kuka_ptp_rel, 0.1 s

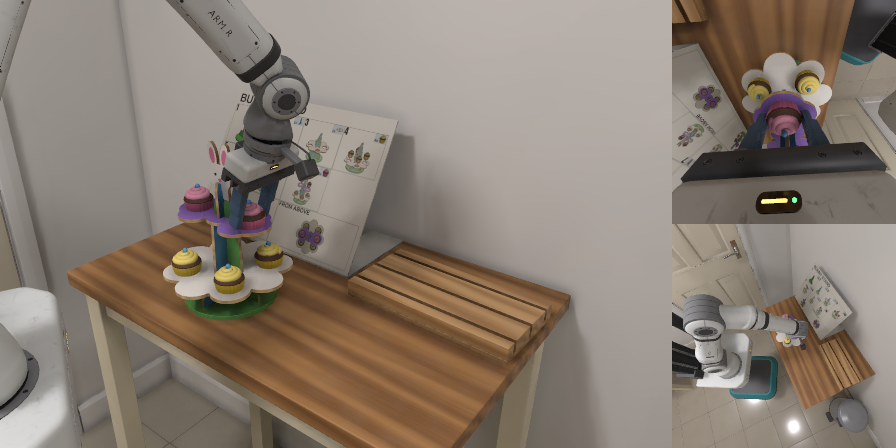R joints -15 21 118 28 48 -120, 463 191 171, -14 32 -94, -90 -43 -1, 50. Torso joints 505. Base. Camera 210 -640 553, 40 81 -42, 90 -44 0

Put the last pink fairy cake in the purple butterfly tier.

PTP_REL {A1 0.05, A2 0.11, A3 -0.04, A4 0.01, A5 -0.06, A6 -0.05}
GRIP(71.7)
